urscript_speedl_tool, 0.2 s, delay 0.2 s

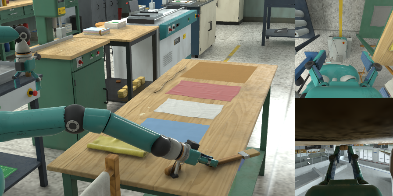R 209 708 1332, 79 47 40, -45 0 89, 21. L -522 538 1699, 0 100 0, 93 0 -37, 96. Camera 730, -1 33 94, 100 3 0

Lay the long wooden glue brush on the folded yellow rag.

speedl(in_tool([0.014, 0.138, -0.122, -0.03, -0.01, -0.02]), a=5) # right
rq_move(228) # right
speedl(in_tool([0.000, 0.000, 0.000, 0.00, 0.00, 0.00]), a=5) # left
rq_move(0) # left
